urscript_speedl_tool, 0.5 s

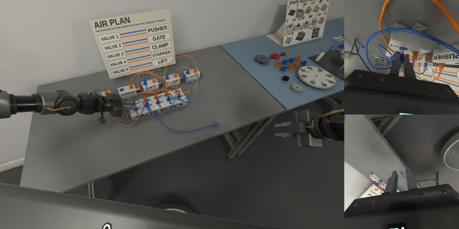R 398 502 296, -22 87 45, -7 45 -89, 22. L -195 599 494, 70 58 42, -51 0 86, 11. Base. Camera 673, 0 81 59, 100 0 0

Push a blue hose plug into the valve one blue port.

speedl(in_tool([0.000, 0.000, 0.000, 0.00, 0.00, 0.00]), a=5) # right
rq_move(203) # right
speedl(in_tool([0.019, 0.001, 0.015, 0.00, 0.00, 0.00]), a=5) # left
rq_move(254) # left
set_base([0.000, 0.000, 0.000])
